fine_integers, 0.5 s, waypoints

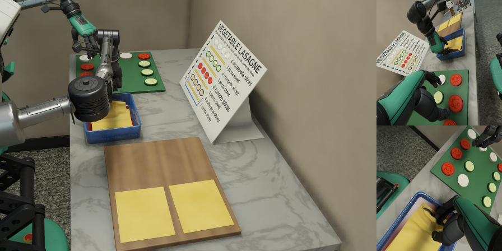R 444 120 61, -4 -54 -84, 6 84 -54, 22, tips 10 17 124, 21 57 126, 6 50 125, -10 43 56, -22 42 51. L 394 386 122, 1 -1 -100, -57 82 -1, 61, tips 15 -8 124, 24 -85 125, 6 -85 125, -10 -40 66, -21 -40 59. Base. Camera 317 -1045 771, 28 77 -57, 95 -30 6
44387,12035,6074,-1007,-29941,8781,2197,988,1658,12428,2090,5720,12573,559,4988,12498,-1040,4275,5594,-2186,4195,5109,39375,38559,12247,-9376,29961,-195,6143,1494,-848,12436,2384,-8499,12522,624,-8482,12494,-993,-4043,6615,-2097,-3956,5900,0,0,0

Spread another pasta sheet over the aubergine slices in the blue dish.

44506,13581,7154,-949,-29906,8694,2625,955,1623,12422,2075,5793,12596,641,5833,12910,-1016,4243,5610,-2125,4121,5131,39418,38637,12200,-9379,29967,-205,6160,1502,-786,12436,2380,-8459,12521,621,-8497,12496,-994,-4046,6630,-2155,-3953,5828,4,-11,0
